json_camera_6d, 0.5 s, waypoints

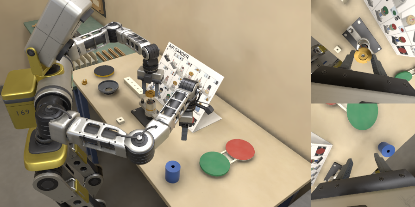R 115 109 1115, 0 79 62, -13 61 -78, 64. L -23 -53 1313, -1 79 61, 94 21 -25, 49. Base. Camera 934, 0 -79 -62
{"right": {"position": [0.115, 0.109, 1.115], "rotation": [0.992, 0.082, -0.098, -0.128, 0.610, -0.782], "gripper": 0.064}, "left": {"position": [-0.023, -0.053, 1.313], "rotation": [0.328, -0.578, 0.747, 0.945, 0.208, -0.254], "gripper": 0.049}, "base": [0.000, 0.000, 0.000]}

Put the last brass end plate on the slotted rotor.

{"right": {"position": [0.115, 0.109, 1.114], "rotation": [0.992, 0.082, -0.098, -0.127, 0.610, -0.782], "gripper": 0.064}, "left": {"position": [-0.023, -0.048, 1.317], "rotation": [0.295, -0.584, 0.756, 0.956, 0.188, -0.227], "gripper": 0.039}, "base": [0.000, 0.000, 0.000]}
